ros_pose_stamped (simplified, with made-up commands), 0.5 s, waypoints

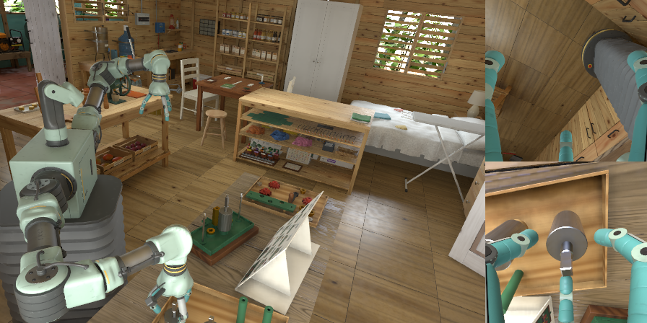R 407 -433 135, 0 -1 -100, -35 94 -1, 74, tips 0 -44 146, 39 22 147, -39 23 147. L 329 439 414, 0 0 -100, 44 -90 0, 142, tips 0 82 147, 71 -41 147, -71 -41 147. Base. Camera 400 -1075 910, 21 88 -43, 98 -18 10
right_pose: {position: {x: 0.4073, y: -0.4334, z: 0.1350}, orientation: {x: -0.179, y: 0.984, z: -0.004, w: 0.002}}
right_gripper: {position: 0.0736}
right_thumb: {thumb_x: 0.0000, thumb_y: -0.0443, thumb_z: 0.1463}
right_index: {index_x: 0.0390, index_y: 0.0222, index_z: 0.1467}
right_middle: {middle_x: -0.0391, middle_y: 0.0227, middle_z: 0.1466}
left_pose: {position: {x: 0.3286, y: 0.4387, z: 0.4135}, orientation: {x: -0.974, y: -0.227, z: 0.002, w: 0.001}}
left_gripper: {position: 0.1421}
left_thumb: {thumb_x: 0.0000, thumb_y: 0.0820, thumb_z: 0.1466}
left_index: {index_x: 0.0711, index_y: -0.0411, index_z: 0.1465}
left_middle: {middle_x: -0.0711, middle_y: -0.0411, middle_z: 0.1465}
base: {forward: 0.0000, left: 0.0000, turn_left: 0.000}

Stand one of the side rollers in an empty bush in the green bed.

right_pose: {position: {x: 0.4075, y: -0.4335, z: 0.1003}, orientation: {x: -0.179, y: 0.984, z: -0.004, w: 0.004}}
right_gripper: {position: 0.0741}
right_thumb: {thumb_x: 0.0000, thumb_y: -0.0446, thumb_z: 0.1463}
right_index: {index_x: 0.0393, index_y: 0.0223, index_z: 0.1467}
right_middle: {middle_x: -0.0394, middle_y: 0.0229, middle_z: 0.1466}
left_pose: {position: {x: 0.3285, y: 0.4385, z: 0.4136}, orientation: {x: -0.974, y: -0.227, z: 0.001, w: 0.001}}
